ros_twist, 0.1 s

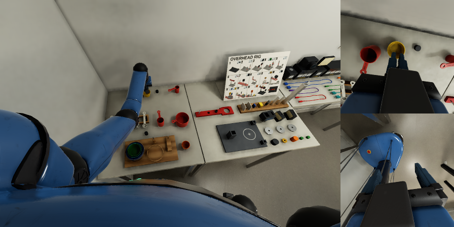R 123 -215 54, 0 0 -100, 0 -100 0, 94. L 706 318 81, 24 9 -97, 35 -94 0, 10. Base. Head 12 58. Camera 98 14 807, 52 11 -85, 21 -98 0

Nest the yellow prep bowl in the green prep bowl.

right_twist: {linear: {x: 0.000, y: 0.000, z: 0.000}, angular: {x: 0.00, y: 0.00, z: 0.00}}
right_gripper: {position: 0.094}
left_twist: {linear: {x: 0.000, y: 0.000, z: 0.000}, angular: {x: 0.00, y: 0.00, z: 0.00}}
left_gripper: {position: 0.010}
cmd_vel: {linear: {x: 0.000, y: 0.000}, angular: {z: 0.00}}
head: {pan: 0.00, tilt: 0.00}
